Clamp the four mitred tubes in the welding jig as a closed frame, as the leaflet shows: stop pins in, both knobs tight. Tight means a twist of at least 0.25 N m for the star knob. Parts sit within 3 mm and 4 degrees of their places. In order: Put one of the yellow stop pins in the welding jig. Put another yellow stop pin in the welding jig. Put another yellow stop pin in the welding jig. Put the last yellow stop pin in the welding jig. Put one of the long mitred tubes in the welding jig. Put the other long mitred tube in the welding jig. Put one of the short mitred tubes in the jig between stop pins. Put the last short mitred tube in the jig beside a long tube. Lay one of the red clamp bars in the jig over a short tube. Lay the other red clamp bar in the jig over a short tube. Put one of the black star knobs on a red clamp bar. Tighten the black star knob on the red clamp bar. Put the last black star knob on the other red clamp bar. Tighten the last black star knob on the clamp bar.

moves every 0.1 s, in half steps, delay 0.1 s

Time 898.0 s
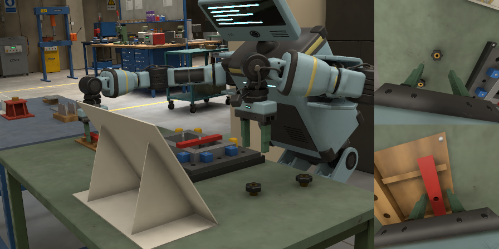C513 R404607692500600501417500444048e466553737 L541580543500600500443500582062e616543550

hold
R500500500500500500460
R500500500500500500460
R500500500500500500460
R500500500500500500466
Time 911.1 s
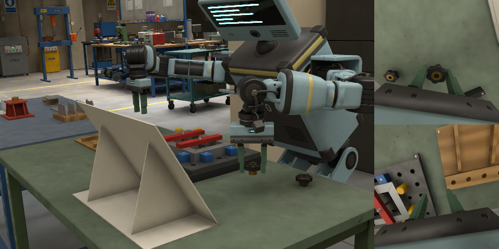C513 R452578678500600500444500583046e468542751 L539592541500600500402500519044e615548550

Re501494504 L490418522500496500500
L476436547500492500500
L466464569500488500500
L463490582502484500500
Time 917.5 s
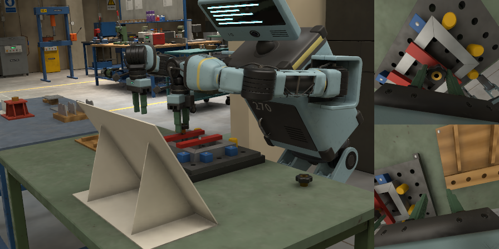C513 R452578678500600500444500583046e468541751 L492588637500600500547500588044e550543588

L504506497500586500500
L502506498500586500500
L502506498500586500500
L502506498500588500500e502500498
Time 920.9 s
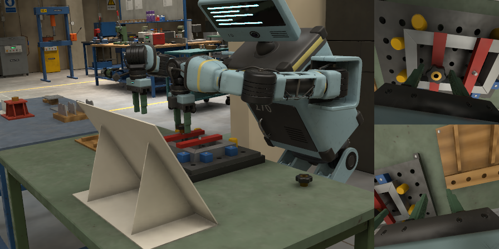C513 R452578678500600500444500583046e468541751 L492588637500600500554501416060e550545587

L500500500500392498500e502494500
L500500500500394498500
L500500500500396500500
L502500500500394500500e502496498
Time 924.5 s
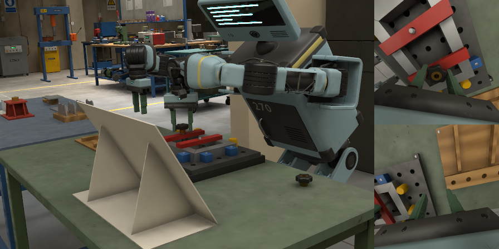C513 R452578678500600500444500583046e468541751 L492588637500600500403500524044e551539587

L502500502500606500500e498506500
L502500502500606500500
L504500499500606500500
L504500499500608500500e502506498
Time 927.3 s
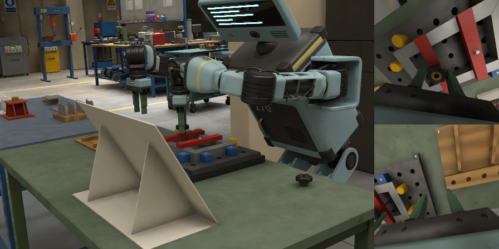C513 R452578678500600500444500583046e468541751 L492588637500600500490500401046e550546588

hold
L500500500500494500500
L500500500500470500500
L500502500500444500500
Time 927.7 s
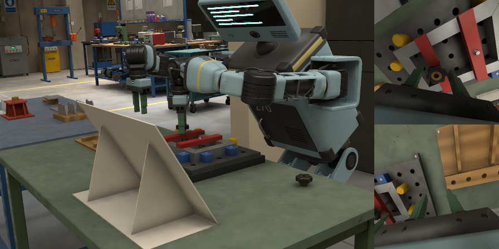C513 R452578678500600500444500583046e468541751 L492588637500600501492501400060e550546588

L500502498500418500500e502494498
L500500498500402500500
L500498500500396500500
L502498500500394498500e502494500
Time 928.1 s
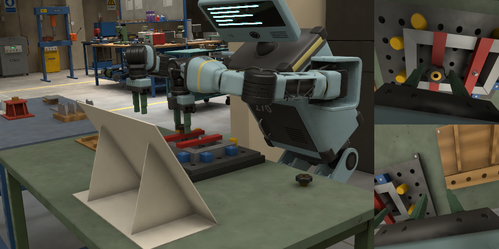C513 R452578678500600500444500583046e468541751 L492588637500600501555501416060e550545587

L502500500500394498500
L500500500500394500500
L500502500500394500500e500494500
L498500500500396498500
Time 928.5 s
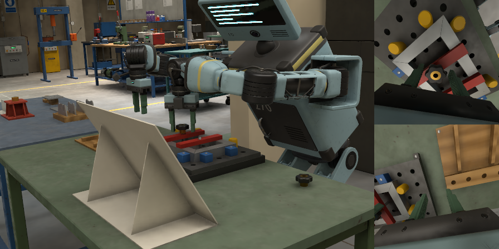C513 R452578678500600500444500583046e468541751 L492588637500600501598500480060e551545587

L498500500500394498500
R500500500 L500500502500394500500
L500500500500396500500e500492500
L500500498500394500500
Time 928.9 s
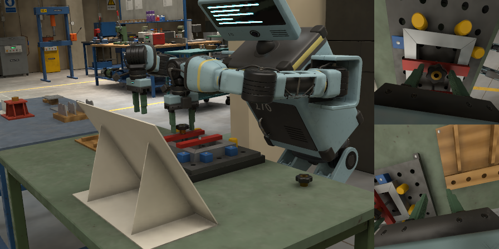C513 R452578678500600500444500583046e468541751 L492588637500600501583500556060e550544587

L500498498500394500500
L500498500500394498500e502492500
L500500500502394498500
L500500500500394500500
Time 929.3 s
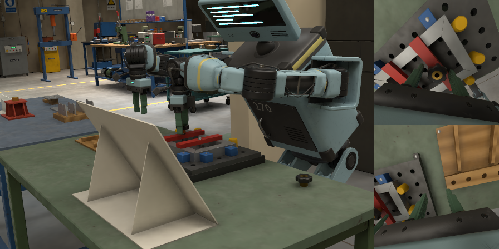C513 R452578678500600500444500583046e468541751 L492588637500600500518500598060e551542587

L500500500500394500500e502490500
L500500500500394500500
L500500500500394500500
L500504500500396498500
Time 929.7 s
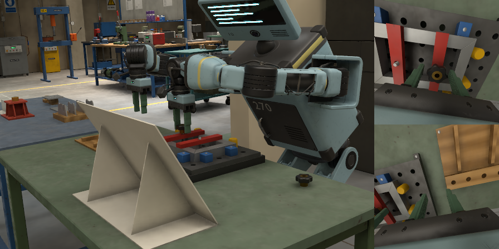C513 R452578678500600500444500583046e468540751 L492588637500600500442500582060e551540587

L500500500500396500500
L500500500500394500500e502486500
L500500500500392500500
L500500500500396500500
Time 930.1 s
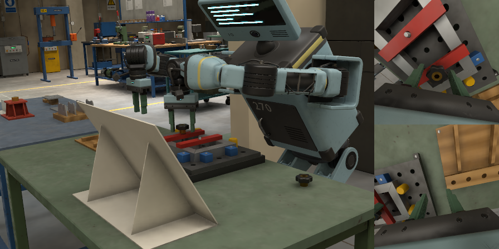C513 R452578678500600500444500583046e468541751 L492588637500600500404500527060e551540587

L500500502500414500500e502490500
L500500502500436500500
L500498500500466500500
hold
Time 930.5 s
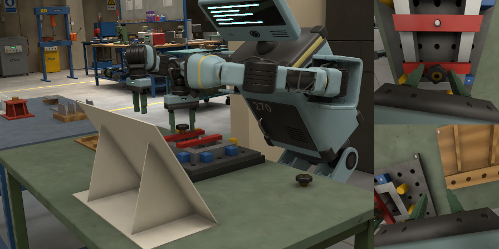C513 R452578678500600500444500583046e468541751 L492588637500600500407500463060e551538588

L500500500500498500500
L500500500500500500460
L500500500500500500460
L500500500500500500460
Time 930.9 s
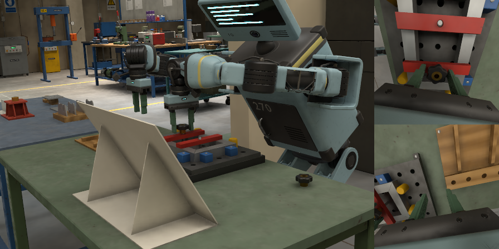C513 R452578678500600500444500583046e468541751 L492588637500600500409500459047e551538588

L502500500500500500490
L502500500500506500490
L500500500500530500490
L500500500500558500500
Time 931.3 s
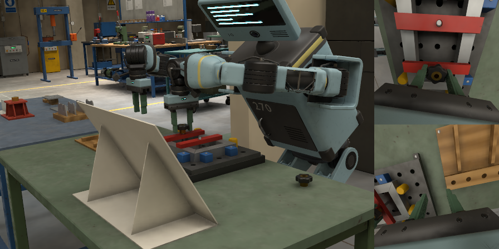C513 R452578678500600500444500583046e468541751 L492588637500600500407500462044e551538588

L500500500500582500500
L502500500500598500500e500506498
L502500500500604500500
L502500500500606500500e502504498
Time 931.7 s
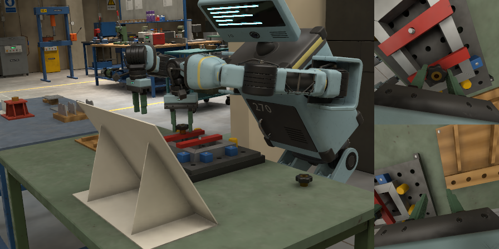C513 R452578678500600500444500583046e468541751 L492588637500600500403500525044e551539588

L502498500500606500500
L502498500500606500500
L502498500500606500500
L502498500502606500500e502504498
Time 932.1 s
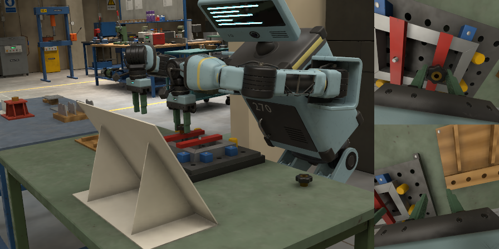C513 R452578678500600500444500583046e468541751 L492588637500600500450500586044e551541588

L502498500502606500500
L504498499502606500500
L504498499502606500500e503504495
L504500499502604500500
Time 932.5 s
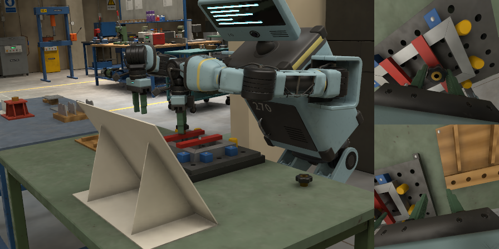C513 R452578678500600500444500583046e468541751 L492588637500600500527500596044e550543588

L504500499502604500500
L504500497502606500500
L504500497502608500500e500502498
L504500497502606500500
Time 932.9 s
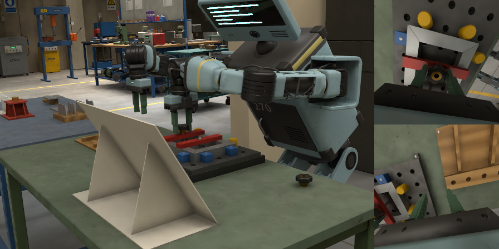C513 R452578678500600500444500583046e468541751 L492588637500600500582500557044e550544588

L502500498500606500500
L502500498500606500500e500502500
L502500500500606500500
L502500500500606500500
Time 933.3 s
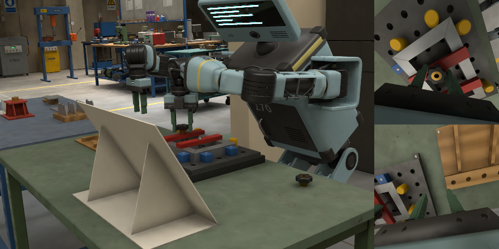C513 R452578678500600500444500583046e468541751 L492588637500600500596500472044e550544588

L502500498500606500500e502502498
L502500498500606500500
L502500498500606500500
L502500498500602500500
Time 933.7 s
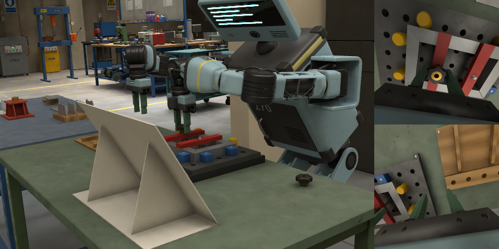C513 R452578678500600500444500583046e468541751 L492589637500600500548500412044e550545588

L502500500500586500500e502498498
L502500500500564500500
L502500500500536500500
hold
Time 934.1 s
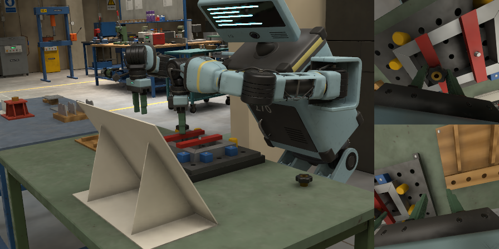C513 R452578678500600500444500583046e468542751 L492589637500600500492500400044e550546588

hold
L502500500500500500516
hold
hold
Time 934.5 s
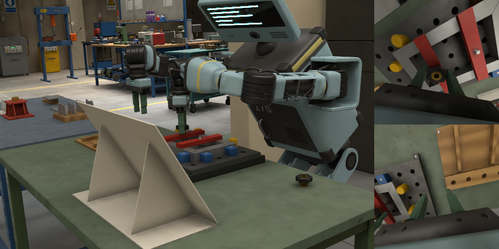C513 R452578678500600500444500583046e468541751 L492589637500600500490500401046e550546588

hold
L498500500500494500500
L498498500500470500500
L500498500500444500500
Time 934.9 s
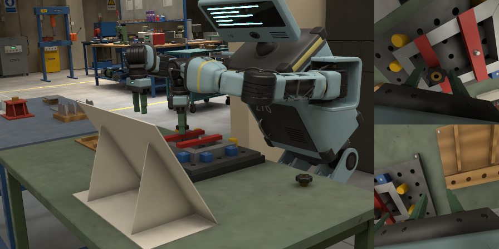C513 R452578678500600500444500583046e468541751 L492589637500600500492500400060e550546588

L500500500500418500500e504496497
L500502500500402500500
L500502500500396500500
L500502498500394500500e500496500
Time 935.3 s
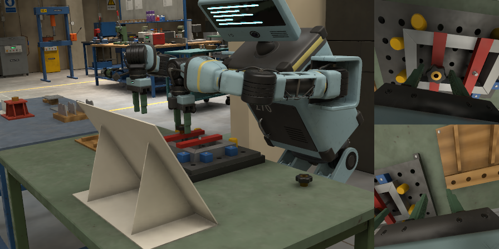C513 R452578678500600500444500583046e468541751 L492589637500600500555500416060e550545588

L500500498500394500500
L500498500500394500500
L500500500500394498500e502494500
L500498500500394498500
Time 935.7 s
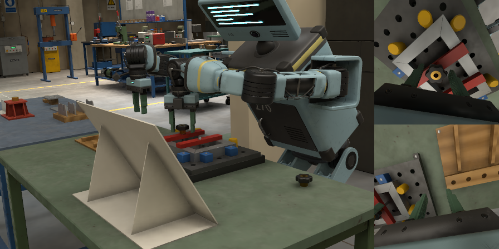C513 R452578678500600500444500583046e468541751 L492589637500600500598500480060e550545587

L500498500500394500500
L500500502500394500500e504496497
L500500500500394500500
L500500500500394500500
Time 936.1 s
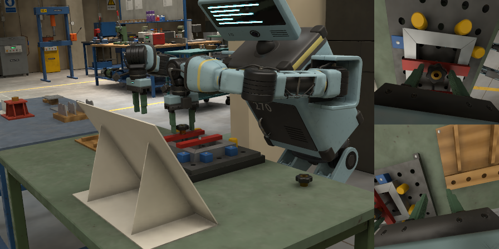C513 R452578678500600500444500583046e468541751 L492588637500600500583500556060e551544587

L500502500502394500500e502494498
L500500500502394500500
L500500498500396498500
L500500500500396498500
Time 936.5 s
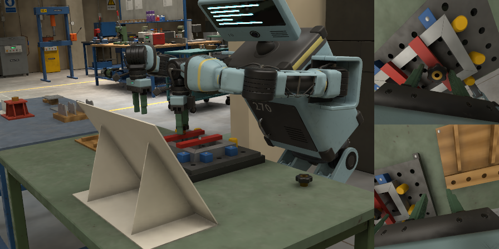C513 R452578678500600500444500583046e468541751 L492588637500600501518499598060e551543587

L500500500500394500500e500492500
L500500500500394500500
L500500500500394500500
L500498500500396500500e500488502
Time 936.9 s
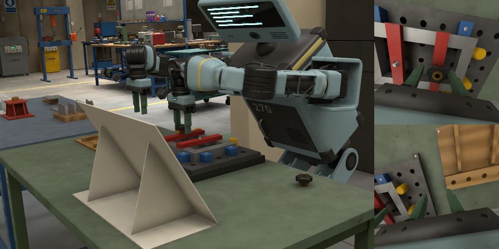C513 R452578678500600500444500583046e468542751 L492589637500600501442500582060e551542587

L500500502500394500500
L500500502500394500500
L500502500500394498500e502492500
L500498498500398500500
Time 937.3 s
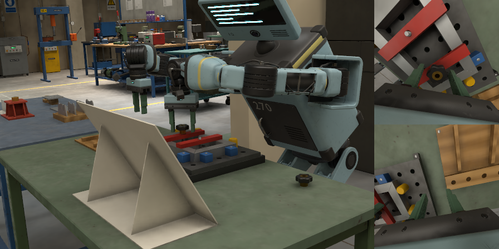C513 R452578678500600500444500583046e468541751 L492589637500600500403500526060e551540587

L500498500500416500500
L500500500500436500500
L500502500500464500500
hold
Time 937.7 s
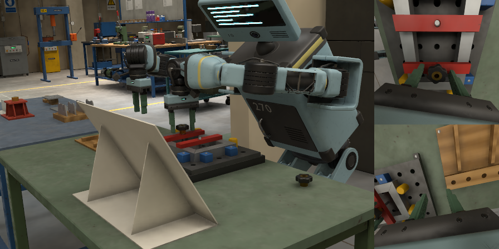C513 R452578678500600500444500583046e468541751 L492588637500600500408500460060e551539588

hold
L500500500500500500460
L500500500500500500460
L500500500500500500460
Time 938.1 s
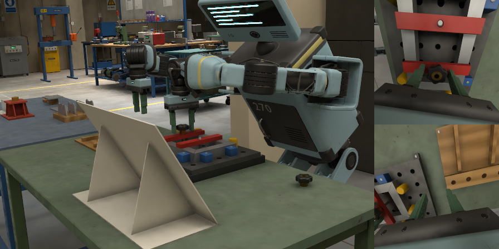C513 R452578678500600500444500583046e468541751 L492589637500600500409500458049e551539587

L502500502500502500460
L500500502500506500490
L500500502500530500490
L500500502500558500490e500500500
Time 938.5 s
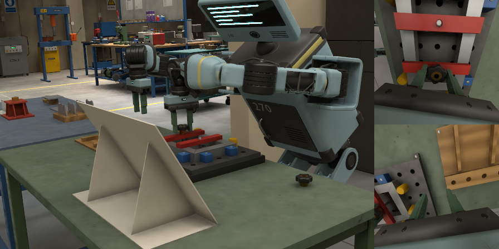C513 R452578678500600500444500583046e468541751 L492589637500600500407500462044e551539587

L502500502500582500500
L502500502500598500500
L502500502500604500500e498506500
L503500504500608500500
